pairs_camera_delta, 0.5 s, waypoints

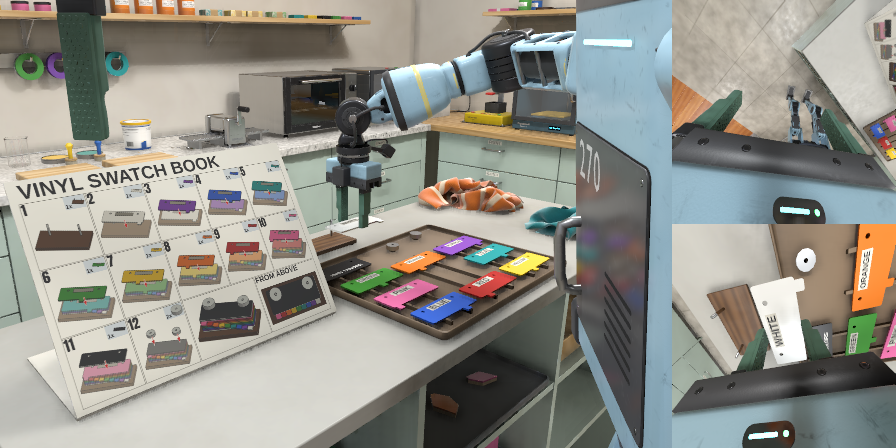R 35 -10 1192, 0 96 29, 71 20 -68, 47. L -165 -47 307, 0 95 30, 19 -30 94, 110. Base. Camera 434, 0 -95 -30

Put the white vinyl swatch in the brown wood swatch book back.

R: position x=-90 y=-24 z=+56 rotation rx=+0.5 ry=+0.4 rz=+0.1 grip=-9 | L: position x=+0 y=+0 z=+0 rotation rx=+0.0 ry=+0.0 rz=-0.1 | base forward=+0 left=+0 turn_left=+0.0
